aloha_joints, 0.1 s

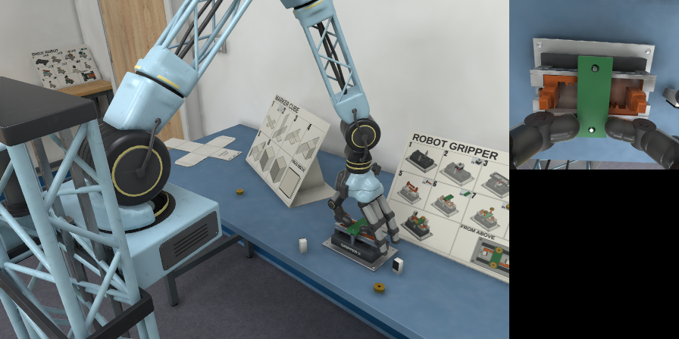R joints 10 40 -17 122 29 20 46, 550 -227 82, 0 -2 -100, -12 -99 2, 24, tips 0 -26 158, 30 95 176, 0 21 160, -30 97 176. Torso joints 580. Base. Camera -289 -628 717, 67 60 -44, 64 -77 -6
[0.180, 0.703, -0.290, 2.135, 0.511, 0.356, 0.809, 0.16, 0.000, -0.026, 0.158, 0.030, 0.095, 0.176, 0.000, 0.021, 0.160, -0.030, 0.097, 0.176, 0.580, 0.000, 0.000, 0.000]

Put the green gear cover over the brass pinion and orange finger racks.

[0.192, 0.710, -0.279, 2.134, 0.518, 0.347, 0.804, 0.06, 0.000, -0.020, 0.155, 0.030, 0.095, 0.176, 0.000, 0.010, 0.155, -0.030, 0.096, 0.176, 0.580, 0.000, 0.000, 0.000]
